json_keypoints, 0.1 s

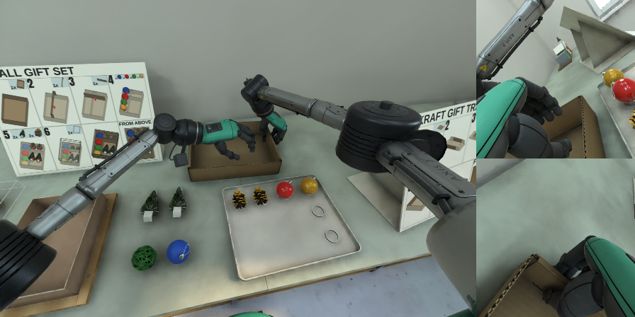R 651 -275 21, -1 14 -99, 1 -99 -14, 3, tips 16 34 123, 20 52 124, 4 52 124, -12 49 121, -28 51 109. L 530 -145 95, 1 -56 -83, -1 83 -56, 33, tips 15 -22 125, 21 -71 125, 4 -71 125, -12 -72 122, -27 -74 109. Base. Head -14 38. Camera 144 -21 483, 67 -19 -72, -24 -97 3
{"right": {"points": [651.5, -291.3, 140.2, 650.5, -263.0, 23.0, 650.7, -286.0, 19.7], "thumb": [16.0, 33.7, 123.4], "index": [20.2, 52.3, 124.4], "middle": [4.4, 51.5, 124.4], "ring": [-11.7, 49.1, 121.0], "little": [-27.5, 51.3, 109.3]}, "left": {"points": [528.6, -77.3, 193.5, 529.2, -123.0, 79.4, 530.0, -167.1, 109.6], "thumb": [15.0, -22.5, 124.5], "index": [21.1, -70.9, 125.3], "middle": [4.1, -70.8, 125.4], "ring": [-12.2, -71.8, 121.6], "little": [-27.4, -74.0, 109.0]}, "base": [0.0, 0.0, 0.000], "head": [-0.243, 0.664]}

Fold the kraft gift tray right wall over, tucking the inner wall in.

{"right": {"points": [651.5, -291.4, 139.4, 650.4, -264.3, 22.1, 650.6, -284.6, 19.2], "thumb": [15.2, 67.7, 106.4], "index": [19.1, 33.3, 114.5], "middle": [4.8, 43.6, 120.4], "ring": [-11.5, 43.2, 118.1], "little": [-27.5, 51.6, 109.3]}, "left": {"points": [528.2, -80.2, 193.1, 528.7, -125.9, 79.0, 529.5, -170.0, 109.2], "thumb": [15.3, -23.0, 124.6], "index": [21.1, -70.7, 124.9], "middle": [4.1, -70.7, 125.4], "ring": [-12.3, -72.0, 121.6], "little": [-27.4, -73.8, 109.0]}}
